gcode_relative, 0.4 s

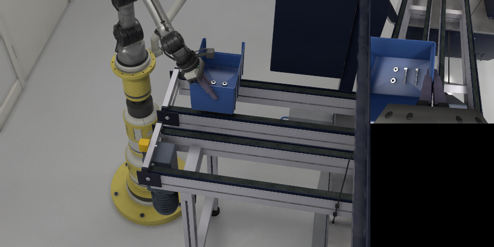R 469 63 1047, 37 37 -85, 70 -71 0, 3. Camera 1560 -673 2410, -57 33 -75, 54 84 -5

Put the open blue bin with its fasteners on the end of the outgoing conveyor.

G91 G1 X45.6 Y-63.9 Z0.6 A0.5 B0.5 C-0.2 S0.4
